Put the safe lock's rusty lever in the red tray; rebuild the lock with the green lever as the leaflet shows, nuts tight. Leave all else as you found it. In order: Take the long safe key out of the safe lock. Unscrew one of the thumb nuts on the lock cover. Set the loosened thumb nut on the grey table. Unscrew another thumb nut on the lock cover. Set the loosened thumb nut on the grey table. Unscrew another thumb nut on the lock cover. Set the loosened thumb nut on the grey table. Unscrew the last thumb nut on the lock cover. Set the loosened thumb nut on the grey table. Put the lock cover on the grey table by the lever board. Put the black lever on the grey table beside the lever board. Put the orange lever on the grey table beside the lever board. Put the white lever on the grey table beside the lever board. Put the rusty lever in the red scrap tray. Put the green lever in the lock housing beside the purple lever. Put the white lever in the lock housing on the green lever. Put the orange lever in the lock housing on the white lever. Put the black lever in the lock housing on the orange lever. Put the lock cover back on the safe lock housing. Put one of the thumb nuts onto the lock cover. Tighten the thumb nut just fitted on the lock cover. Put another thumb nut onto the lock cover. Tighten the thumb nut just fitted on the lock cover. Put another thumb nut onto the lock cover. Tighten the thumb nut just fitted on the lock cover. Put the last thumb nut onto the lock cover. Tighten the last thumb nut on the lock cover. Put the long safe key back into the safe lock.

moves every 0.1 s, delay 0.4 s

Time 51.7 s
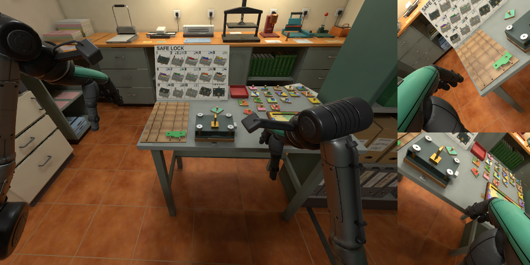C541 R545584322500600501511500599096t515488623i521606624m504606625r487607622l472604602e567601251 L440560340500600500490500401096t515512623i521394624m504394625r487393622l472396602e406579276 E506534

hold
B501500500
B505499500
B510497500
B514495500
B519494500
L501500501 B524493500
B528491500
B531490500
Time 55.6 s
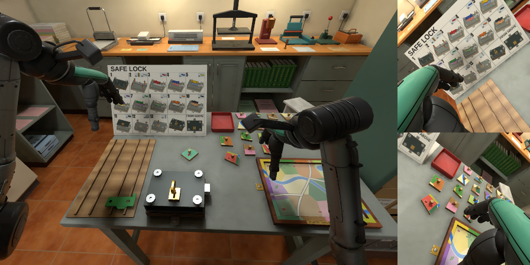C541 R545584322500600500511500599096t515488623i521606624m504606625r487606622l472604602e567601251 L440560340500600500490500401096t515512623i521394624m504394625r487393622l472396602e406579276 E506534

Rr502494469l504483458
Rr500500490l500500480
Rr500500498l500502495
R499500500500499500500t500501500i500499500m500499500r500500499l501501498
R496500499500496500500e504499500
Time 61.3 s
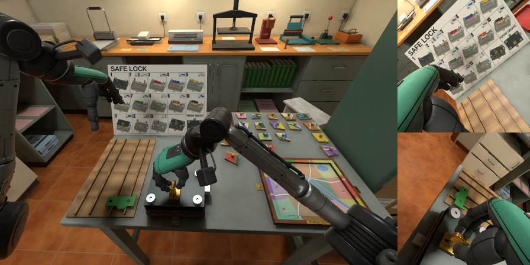C541 R483599310500600500400500504011t515534624i524560625m506560625r490540566l479539560e572584273 L440560340500600500490500401096t515512623i521394624m504394625r487393622l472396602e406579276 E506534

Rt501510496i498495498m500497498r500500499l500500499
Rt502520492i498490496m500493496r500500497l500500497
Rt503527489i497487495m499490494l501500497
Rt503524490i497487495m499489494r500500497
Rr500500497l501501498
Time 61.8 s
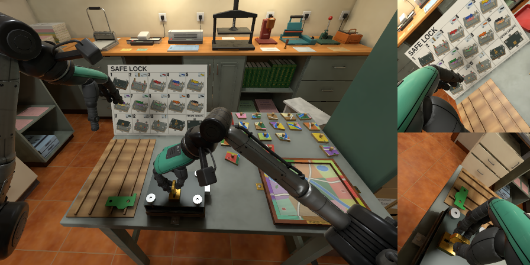C541 R483599310500600500400500504006t515535625i524557626m506556626r490540566l479539560e572584273 L440560340500600500490500401096t515512623i521394624m504394625r487393622l472396602e406579276 E506534

Ri498486494r500500497l500500498
Rr500500497l500500498
Rt503523490r500500497l500500498
hold
Ri498487495r500501498l500501498
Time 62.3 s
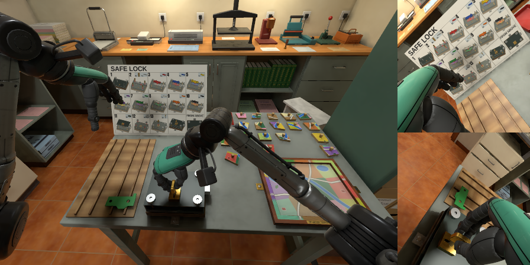C541 R483599310500600500400500504002t515539624i523556626m506556625r490540562l479540556e572584273 L440560340500600500490500401096t515512623i521394624m504394625r487393622l472396602e406579276 E506534

hold
hold
R500499500500501500500i496488495r499501499l500501498
R500498499500502500500
R499498499500502500500
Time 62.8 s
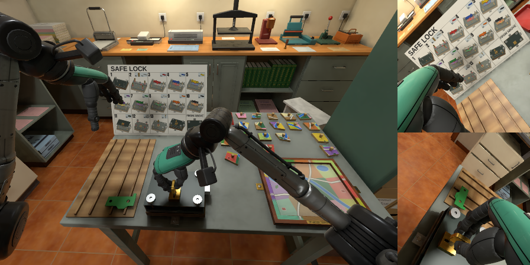C541 R483599310500600500400500504002t515538624i525555625m506556625r490540558l479540553e572584273 L440560340500600500490500401096t515512623i521394624m504394625r487393622l472396602e406579276 E506534

R499499500500502500500r500501499
R499498500500502500500
R500497499
R500495499
R501494500
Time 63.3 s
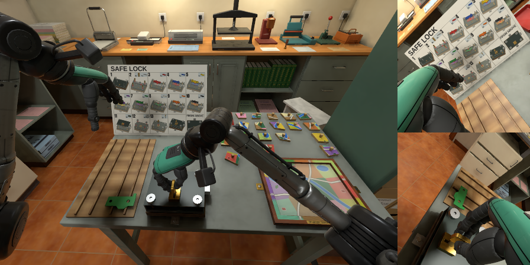C541 R483599310500600500400500506002t515538624i523555626m506556625r490541557l478542551e572584273 L440560340500600500490500401096t515512623i521394624m504394625r487393622l472396602e406579276 E506534

R500493500
R500492500
R500492500
R500493501
R500493501
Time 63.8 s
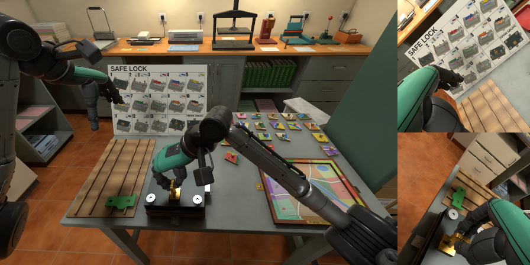C541 R483597310500600499400500508002t515538624i523555626m506556625r490542556l478542551e572583273 L440560340500600500490500401096t515512623i521394624m504394625r487393622l472396602e406579276 E506534

R500493500
hold
hold
hold
R500494500
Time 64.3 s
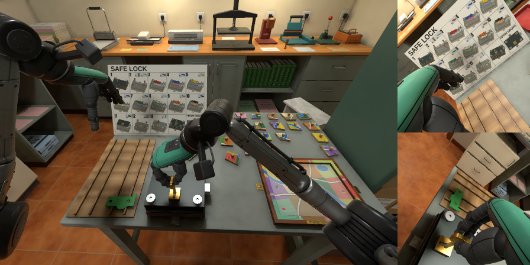C541 R483593310500600500400500508002t515538624i523555626m506556625r490542556l478542551e571582275 L440560340500600500490500401096t515512623i521394624m504394625r487393622l472396602e406579276 E506534

R500488500
R500485500
R500486500e503489507
R501486500e505486508
R501484500e504486508
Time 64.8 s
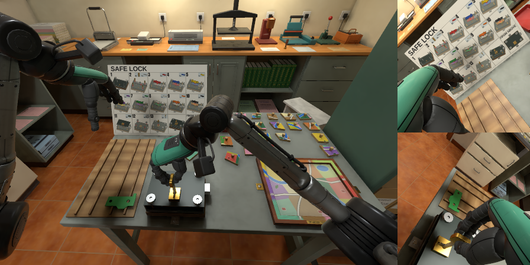C541 R483590310500600499400500508002t515538624i523555626m506556625r490542556l478542551e571581276 L440560340500600500490500401096t515512623i521394624m504394625r487393622l472396602e406579276 E506534

R500480499e501487509
R501476499e503483510
R509479496e512483507
R520485493e521489499
R535493489
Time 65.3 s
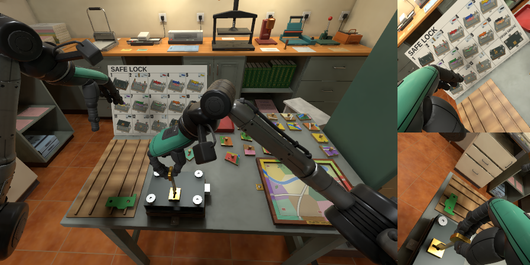C541 R483582310500600500400500508002t515538624i523555626m506556625r490542556l478542551e572575280 L440560340500600500490500401096t515512623i521394624m504394625r487393622l472396602e406579276 E506534

R545497485
R550500483
R550499482
R550500482
R549501483
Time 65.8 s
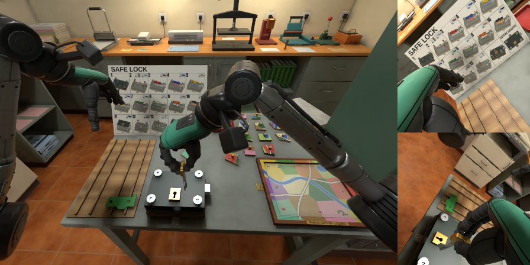C541 R496576306500600500400500508002t515538624i523555626m506556625r490542556l478542551e584571277 L440560340500600500490500401096t515512623i521394624m504394625r487393622l472396602e406579276 E506534

R550501483
R551500483
R552501484t502523491r500501499
R551502485
R550502486e527487450
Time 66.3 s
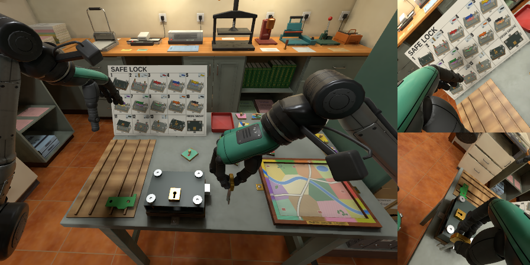C541 R522576297499600500400499508002t515538624i523555626m506556625r490542556l478542551e606572260 L440560340500600500490500401096t515512623i521394624m504394625r487393622l472396602e406579276 E506534

R550502485e522484449
R547502485499500500500e521474448
R541501485e515474454
R538500487e503495465
R537499488
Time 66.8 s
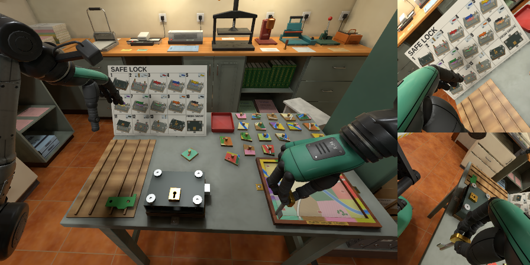C541 R549577289499600500400499508002t514538624i523555626m506556625r490543556l478542551e622565233 L440560340500600500490500401096t515512623i521394624m504394625r487393622l472396602e406579276 E506534

R533499490
R526500492
R516500495
R507500498
hold
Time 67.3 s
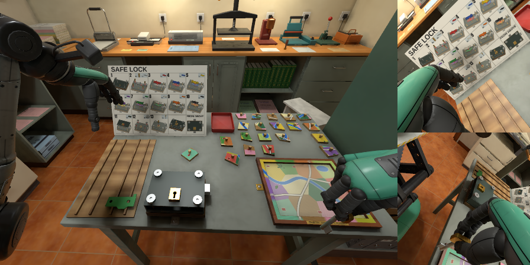C541 R568577282498600500400498508002t514538624i523555626m506556625r490543556l478542551e623565216 L440560340500600500490500401096t515512623i521394624m504394625r487393622l472396602e406579276 E506534

hold
R500500500500500499500
Lr500502500
Li501500500m501500500r500520501l501508504
Li502500500r501551487l503537506
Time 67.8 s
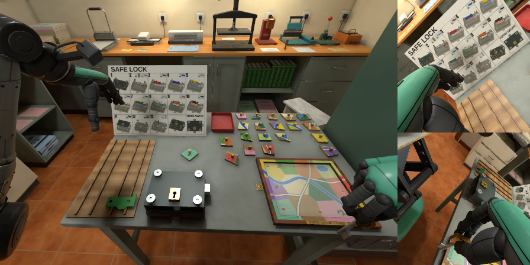C541 R573577281499600499400499508002t514538624i523555626m506556625r490543556l478542551e622567214 L440560340500600500490500401096t515512623i521394624m504394625r487393622l472396602e406579276 E506534

Li502500500m502500500r502562457l507561486
Lr502541448l506552460
Ll504525456
Ll501504474
hold
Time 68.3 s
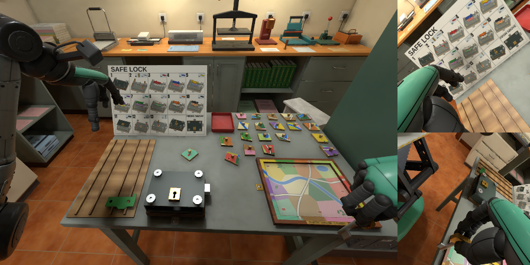C541 R573577281500600500400500508002t514538624i523555626m506556625r490543556l478542551e622567214 L440560340500600500490500401096t515512623i523395624m505394625r488447606l475436607e406579276 E506534

Lr500500498
L501501499500503500500t500499500r500500498l500500498
L502503499500507500500t500498501i500501501m500502500r500500497l500499497e492499495
L504506498500511500500r500500498l500500498e486497491
L504507497500514500500t500498501i500503501m500503500l500500498e484495489
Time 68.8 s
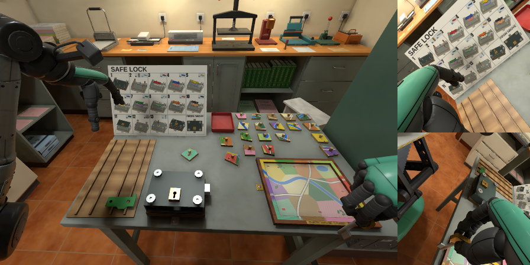C541 R573577281500600500400500508002t514538624i523555626m506556625r490543556l478542551e622567214 L440560340500600500490500401096t515512623i523394624m506394625r490460569l479462563e406579276 E506534

L505507497500516500500l500500499e484495488
L506508496500518499500t500497501i501501500m500502500e484494488
L507509496500519499500t500495502i501499500e485494488
L507509497500519499500t500486503i500503501m500506501r500499498l501500498e487494490
L506509497500518500500t500499500i500500499m500503500r500499500l501500500e492497493
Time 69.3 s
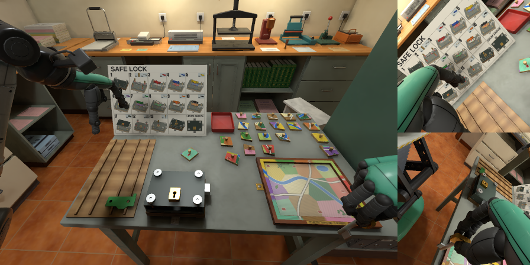C541 R573577281500600500400500508002t514538624i523555626m506556625r490543556l478542551e622567214 L442563339499600500469499405096t515510624i523399626m506397625r490460566l478461560e400577272 E506534

L506509497500518500500t500493501i500501500m500505500r500500499l501500500
L507509497500519499500t500506498i500496498m500501499r500500501l500500501
L507509497500519499500t500501499i500497498m500502500
L507509497500519500500i500496498
L507509497500519500500t500498499m500502500
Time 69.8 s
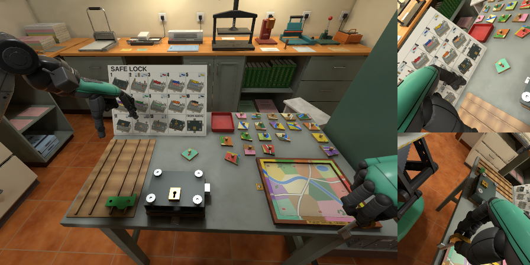C541 R573577281500600500400500508002t514538624i523555626m506556625r490543556l478542551e622567214 L446568337499600500439499421084t515502626i523404627m506402625r490460565l479461559e395575268 E506534

L507509497500519500500i501496498
L507510497500518500500t500497500i501499498m500503500
L507510498500518500500t500495501i501496499
L507510498500519499500t500482501i500502500m500509500r500500498l500500498
L507509497500519499500t500499500i500499499m500502500r500500501l501500500
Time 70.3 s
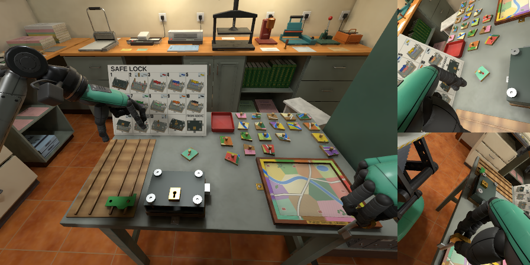C541 R573577281500600500400500508002t514538624i523555626m506556625r490543556l478542551e622567214 L450573336499600500415500447082t515501624i523405627m506404625r490460566l479461559e397576268 E506534

L507509497500519500500t500502499i500504499m500502500r500500501l500500501e503498506
L507509497500519500500t500503499i500503499m500501500r500500501l500500501e502495507
L506509497500519500500t500489500i500500501m500507500r500500498l500500499e500493507
L506508497500518500500t499500500i500500499m500501500r500499500l501500500e499491507
L506507497500518500500t500502500i500503499m501500500r500500501e499490508
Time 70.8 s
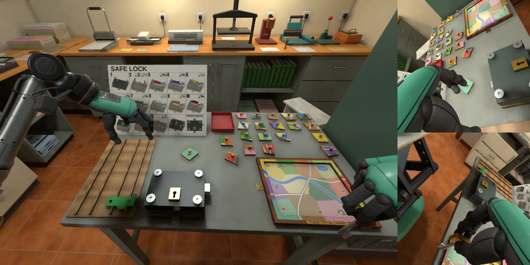C541 R573577281500600500400500508002t514538624i523555626m506556625r490543556l478542551e622567214 L454578334500600500402500479072t515494625i524405626m506410625r490460566l479461559e399577271 E506534

L506507497500519500500i500507499m500499500r500500501l500500501e502492509
L505509497500519500500t501493500i500497501m500505500r500500499l500500499e503493509
L504509497500519500500t500499500i500502500m500501500r500500499l500499500e502492508
L504508497500518500500t500499500m500501500r500500501l501500500e501490509
L504507498500518500500i500508499r500500501l500500501e502489509
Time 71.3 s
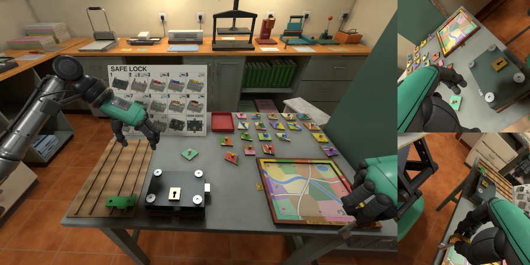C541 R573577281500600500400500508002t514538624i523555626m506556625r490543556l478542551e622567214 L457582333500600500401500513067t515493625i524409625m506413625r490460566l479461560e399573275 E506534

L504508498500519500500t500491499i500498500m500506499r500500499l500500499e503490510
L505508498500519500500t500499500i500502500m500502500r500500499l500501500e504490510
L505509497499518500500t500499500i500502500m500501500r500501500l501500500e505491510
L505507497500518500500t500494500i500508500m500503500r500500499l500500499e506491510
L505508497500519500500t500499500i500501500m500502500r500500501l500499500e506491510
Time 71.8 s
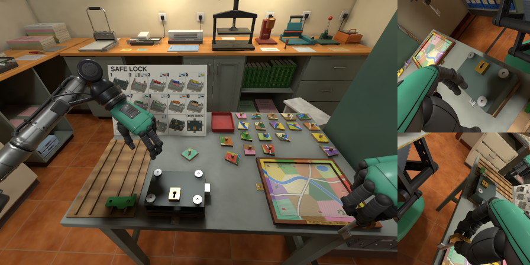C541 R573577281500600500400500508002t514538624i523555626m506556625r490543556l478542551e622567214 L460587332500600500411499546059t515489625i524413625m506416625r490460566l479461560e401568280 E506534

L505508497500519500500i500501500m500501500e507491511
L505508498500519500500t500495500i500503500m500503500r500500499l501500500e507491510
L505507498500519500500t500501500i500502500m500501500r500499500l500501500e508491510
L504507497500519500500t500499500i500505500m500502500r500500501e508491509
L504508497500518500500t500502500r500500501e507491509
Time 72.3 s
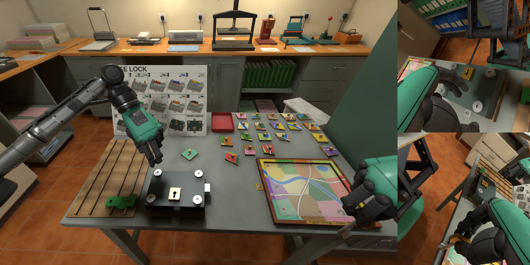C541 R573577281500600500400500508002t514538624i523555626m506556625r490543556l478542551e622567214 L463592330500600500432500574052t515485625i524416625m506420625r490460566l479460559e404563285 E506534

Rt503522490i498489495m499488493 L503508497500518500500t500499500i500502500m500502500e507490509
L503508498500519500500t500498500i500501500m500501500e508491509
L504507498500519500500t500491499i500504500m500504500r500500498l501499499e509490508
Rm501490495 L505507497500517500500t500498500i500501500m500501500r500500499l501500500e508491507
L504506497500514500500t500492498i500505499m500505499r500500498l500499499e506490506
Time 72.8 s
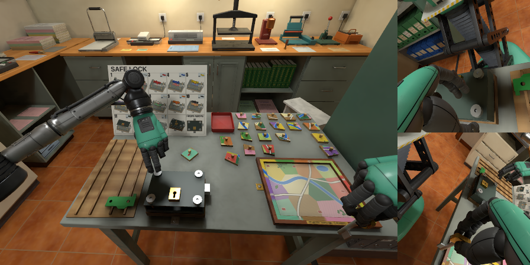C541 R573577281500600500400500508002t514538624i523555625m505556625r490543556l478542551e622567214 L465596329500600500461500592047t515484625i524421626m506422625r490460566l478461559e407558290 E506534

L503505498500510500500t500503500i500501500m500499500r500500501l500500501e505492505
Rt503522491m499488494 L502503500500507500500m500499500e503494504
L501502500500504500500m500498501
hold
hold
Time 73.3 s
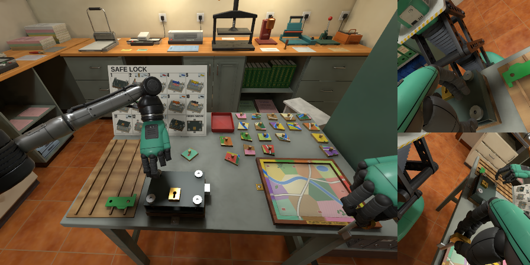C541 R573577281500600500400500508002t514538624i523555625m507556624r490543556l478542551e622567214 L467600328500600500489500599036t515477623i524426625m506427625r490460565l479461559e411554294 E506534

R500499499
Lt500499500i500501500m500501500
L500504500
L500508500e500498500
L500511500t500495499i500503499m500503499r500500499l500500499e499497500
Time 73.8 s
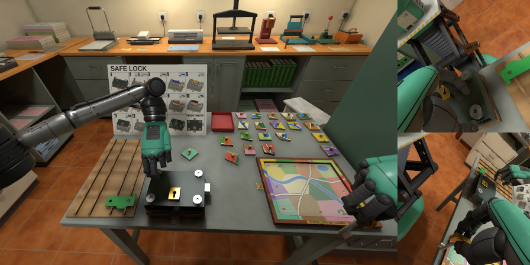C541 R573576281500600500400500508002t515538624i523555625m506556624r490543556l478542551e622567214 L467600327500600500492500600042t515481624i524425626m506424626r490460566l479461560e412553294 E506534

L499511500t500498500i500502500m500502500r499500500l501500500e499497500
L499512500t500496500i500503500m500502500l501500500e500498500
L500510501t501489498i499506499m500505498r500500498l500500498e500498500
L500506500t500501500i500500501m500501500r501500500l500500501e500499500
Li500498501m500499501r500500501l500500501
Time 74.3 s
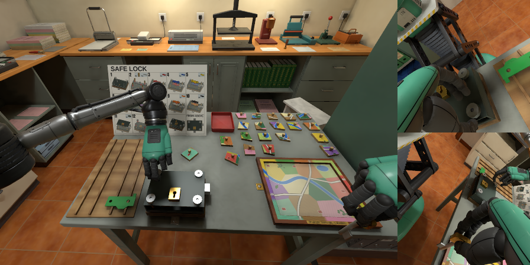C541 R573577281500600500400500508002t515538624i523555625m506556624r490543556l478542551e622567214 L467604327500600500492500600036t515478624i524427625m506427625r490460566l479461559e412552294 E506534

Lt499507501
Lt500503501m500499500
Lt500498501i500503500m500502500
L500501500t500496500i500504499m500503499r500500499l500500499
Lt501488497i500508498m500507498r500500497l500500498
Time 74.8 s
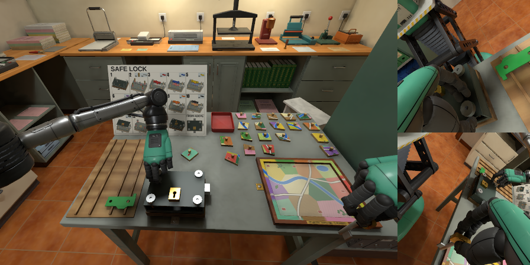C541 R573577281500600500400500508002t515538624i523555625m506556624r490543556l478542551e622567214 L467607328500600500492500600035t515478624i523428626m506428626r490460566l479461560e412552295 E506534

Lt500499500i500500499m500501500r501500500l501500500
Lt500500501i500501501m500501501r500500501l501500501
Lt499504501i500502501m500503501
hold
Rt502520491i498487495m500491495 Lt500502500i500506500m500505500
Li500506500m500505500
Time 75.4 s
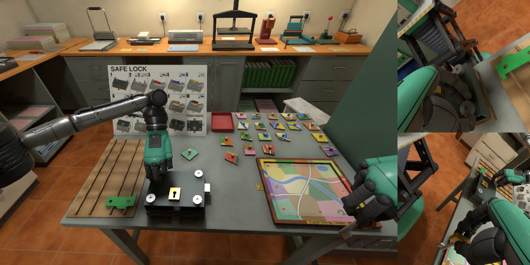C541 R573577281500600500400500508002t515538624i523555625m506556624r490543556l478542551e622567214 L467608328500600500492500600025t515473624i523433625m506432625r490460565l479461559e412552295 E506534

Li500506500m500505500
Rm500497499 L500500500i500507500m500505500
Rt499483508i501506504m500507506r500497511l501497509 Li500506500m500505500
Rt499485508i502506504m500504506 Li500505500m500500499
Rt500491505i501504502m500504503r500499507l500499506 Lt501488498i499506498m500505498r500500499l500500499
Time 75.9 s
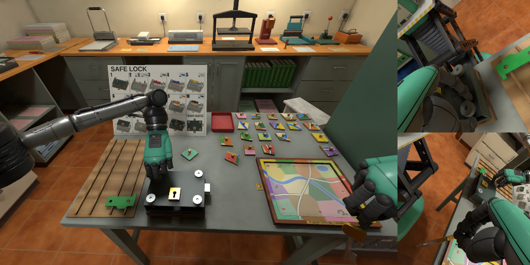C541 R573577281500600500400500508000t516555617i523548623m506548620r490543555l478542551e622567214 L467608328500600500492500600022t515476624i524439626m506438625r490460566l479461560e412552295 E506534

Rt502507497i498494497m500495497r500501499l500501499 Lt502473492i497513494m499512494r500500497l500500497
Rt503518491i497489495m500490494r500500497 Lt504462484i495519490m499518491
Rr500500497l501500497 Li495520490m499518490r500500497l500500497
Rr500500497l501500498 Lt504467484m498519490r500500497l501500497
Rr500500497l500500498 Lt505465483m497520489
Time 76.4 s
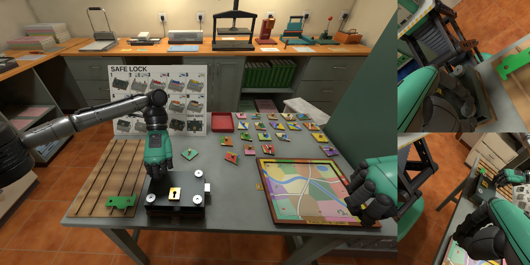C541 R573577281500600500400500508000t515549622i523549625m506550624r490540565l479539559e622567214 L467608328500600500492500600013t515472624i524445626m506442625r490460566l479461559e412552295 E506534

Rt501512494i498495498r500500497l500500498 Lt505468485i493517492m499518490r500500497l500499498
Rm498495498r500501497l500500498 Lt505475490i495515494m499515493l500500498
Rr500501497l500501498 Lt504475490i494513495r500499497l500500498
Rt501510495m499496498l500501498 Lt505471487i492514494m500516492l500499498
Rt502510495m500497498r500501498 Lt505468485i493515493m501518490r500499498
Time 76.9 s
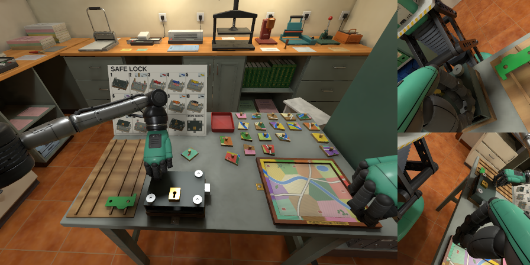C541 R573577281500600500400500508000t517555620i523544623m507545622r490541560l479540555e622567214 L467608328500600500492500600005t514466623i525448625m506444625r490460561l480461555e412552295 E506534

Rt502506497l500501499 Lt504467482i495519490m503520488r500499498
Rt502501499i498497498m500500501 Lt502467482i494521490m503520489l500499499
Lr500499499
Rt502501499m500500501 L501500498500497500500r500498499
Rt502503499i499496499m500499500r499501500 L501500498500493500500t500465482m499524487
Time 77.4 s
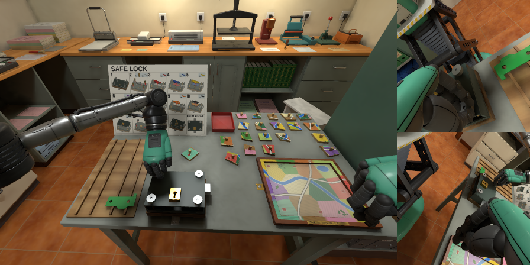C541 R573577281500600499400500508000t516563616i522543622m505541619r490542556l479541552e622567214 L467608328500600500492500600000t519463622i525450625m503445625r490459557l479459552e412552294 E506534

Rt502502499m500499499 L500500498500488500500
Ri498496498l500500499 L500500498500484500500i491522489
Rt501495502i499499499m500503501l499500500 L501502498500482500500
Rt502498501i499498499m500502501r500500501 L501505496499482499500m498529481
Rt502502499i499496498m500500501l500500501 L502506496498483498500
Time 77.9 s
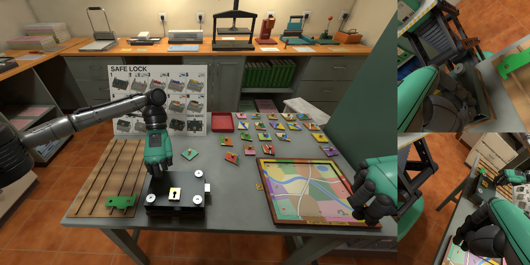C541 R573577281500600500400500508000t515564615i522543622m505540620r490543556l479541551e622567214 L467607328500600500485500599001t520462622i526449626m505444627r490456555l479459551e411552294 E506534

Rm500500501l501500500 L502506497498483498500
Rt502502500i499497498r500500499 L502506497498482498500
Rt502499501i499499499m500501500r500500499 L503506497498482498500e488500491
Rt502498502i499500500m500502501 L503506497498482498500
Rt502498501i499499500r500500501 L503506498498482499500
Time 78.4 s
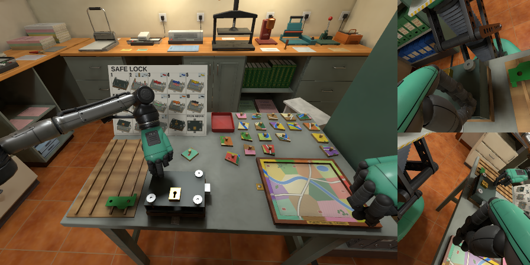C541 R573577281500600500400500508000t515564615i522542622m505540620r489543557l478541552e622567214 L467606329499600502455498589000t517459621i526450625m506439630r490456555l479459551e405552290 E506534

Rt502500500i499497499m500501500 L504506498499485499500
Rt502498501i500498499m500502501 L504506498499489498500
Ri500497499
Rt502499501i499497499m500501501
Ri499498499
